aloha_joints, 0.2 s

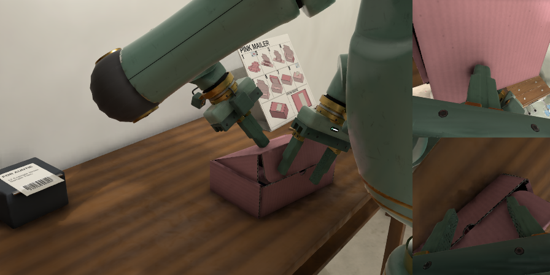R joints 64 7 -109 113 56 -78 -29, 252 101 81, 14 40 -91, 16 89 42, 70. L joints 42 46 -60 105 119 -92 77, 338 133 122, -33 -52 -79, 16 -85 50, 0. Torso joints 390. Base. Camera -317 619 463, 81 -44 -38, -48 -88 0
[0.736, 0.801, -1.041, 1.840, 2.075, -1.613, 1.339, 0.00, 1.113, 0.120, -1.904, 1.966, 0.980, -1.353, -0.501, 0.63, 0.390, 0.000, 0.000, 0.000]

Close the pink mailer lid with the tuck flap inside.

[0.720, 0.805, -1.044, 1.852, 2.062, -1.602, 1.338, 0.00, 1.104, 0.122, -1.909, 1.959, 0.964, -1.350, -0.498, 0.64, 0.390, 0.000, 0.000, 0.000]
